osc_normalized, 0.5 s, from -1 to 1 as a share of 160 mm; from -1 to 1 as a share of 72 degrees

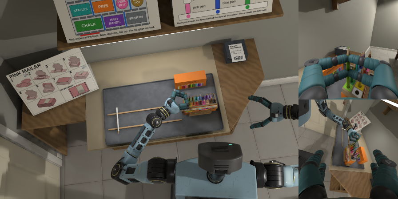R 356 -181 318, 15 88 -45, 87 10 49, 112, tips 19 -66 131, 19 66 131, -19 66 131, -19 -66 131. L 494 118 189, 67 -74 0, -74 -67 0, 0, tips 19 7 108, 19 -7 108, -19 -7 108, -19 7 108. Base. Camera -169 115 1729, 38 12 -92, 6 -99 -10

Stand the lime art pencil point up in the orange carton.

[0.000, 0.000, 0.000, 0.000, 0.000, 0.000, -1.00, 0.000, 0.000, 0.000, 0.000, 0.000, 0.000, 0.000, 0.000, 0.000, 0.000, 0.000, 0.000, -0.002, -0.006, -0.165, 0.000, 0.000, 0.000, 1.00, 0.000, 0.000, 0.000, 0.000, 0.000, 0.000, 0.000, 0.000, 0.000, 0.000, 0.000, 0.000, 0.000, 0.000, 0.000]
